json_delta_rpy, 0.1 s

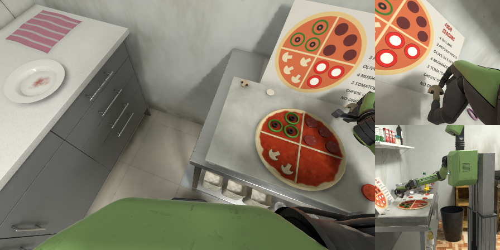R 489 -538 1001, 35 -26 -90, 70 -57 43, 18, tips 17 23 107, 17 69 108, 6 45 65, -10 42 58. Camera 114 4 1530, 47 3 -88, 7 -100 0

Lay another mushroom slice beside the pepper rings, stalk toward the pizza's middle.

{"arm": {"position": {"x": 1.0, "y": 3.6, "z": 1.4}, "rotation": {"roll": -1.0, "pitch": 0.6, "yaw": 3.8}, "grip": 0.03}}
